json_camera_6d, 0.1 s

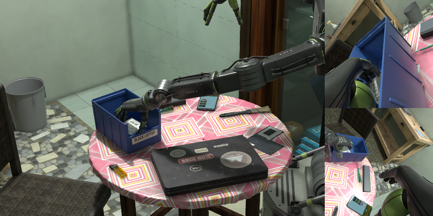R 216 -304 1906, 5 88 48, -98 -4 17, 96, tips 15 -12 123, 21 106 124, 4 106 125, -13 107 122, -28 104 102. L -110 62 1932, -21 85 49, 80 43 -41, 65, tips 15 -8 124, 21 -87 125, 4 -87 125, -12 -87 122, -28 -84 109. Camera 1024, -5 -88 -48
{"right": {"position": [0.216, -0.304, 1.906], "rotation": [-0.168, 0.478, -0.862, -0.985, -0.037, 0.171], "gripper": 0.096, "thumb": [0.015, -0.012, 0.123], "index": [0.021, 0.106, 0.124], "middle": [0.004, 0.106, 0.125], "ring": [-0.013, 0.107, 0.122], "little": [-0.028, 0.104, 0.102]}, "left": {"position": [-0.110, 0.062, 1.932], "rotation": [0.563, -0.303, 0.769, 0.800, 0.435, -0.415], "gripper": 0.065, "thumb": [0.015, -0.008, 0.124], "index": [0.021, -0.087, 0.125], "middle": [0.004, -0.087, 0.125], "ring": [-0.012, -0.087, 0.122], "little": [-0.028, -0.084, 0.109]}}

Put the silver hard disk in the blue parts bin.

{"right": {"position": [0.216, -0.304, 1.906], "rotation": [-0.167, 0.477, -0.863, -0.985, -0.038, 0.170], "gripper": 0.096, "thumb": [0.015, -0.012, 0.123], "index": [0.021, 0.106, 0.124], "middle": [0.004, 0.106, 0.125], "ring": [-0.013, 0.107, 0.122], "little": [-0.028, 0.104, 0.102]}, "left": {"position": [-0.110, 0.078, 1.941], "rotation": [0.562, -0.302, 0.770, 0.800, 0.436, -0.413], "gripper": 0.049, "thumb": [0.016, -0.038, 0.119], "index": [0.020, -0.070, 0.125], "middle": [0.004, -0.080, 0.124], "ring": [-0.013, -0.084, 0.122], "little": [-0.028, -0.084, 0.109]}}
